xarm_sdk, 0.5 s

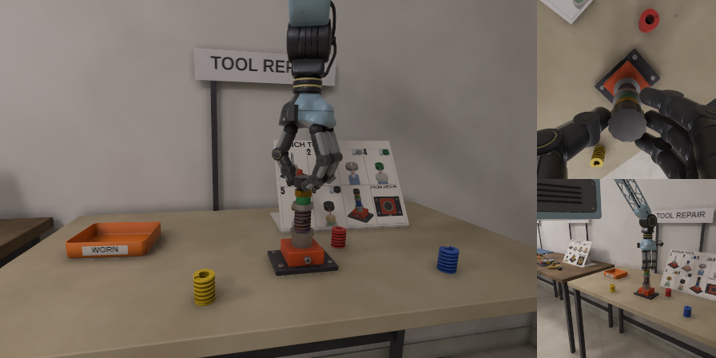R 693 360 1018, 1 0 -100, -47 -88 0, 38, tips 0 -30 176, 30 23 176, 0 31 178, -30 22 177. Camera 90 371 1124, 98 11 -18, 11 -99 1
arm.set_servo_cartesian([693.3, 360.2, 1018.4, -179.8, -0.3, -28.0])
arm.set_gripper_position(210)
arm.move_thumb(0.0, -30.4, 175.6)
arm.move_index(30.3, 23.0, 176.3)
arm.move_middle(0.0, 30.5, 177.7)
arm.move_ring(-30.3, 21.9, 176.5)

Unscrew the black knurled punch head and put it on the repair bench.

arm.set_servo_cartesian([691.4, 360.0, 1020.4, -179.8, 0.1, 29.6])
arm.set_gripper_position(125)
arm.move_thumb(0.0, -16.6, 171.3)
arm.move_index(30.3, 19.6, 176.0)
arm.move_middle(0.0, 20.3, 175.9)
arm.move_ring(-30.3, 18.4, 176.2)
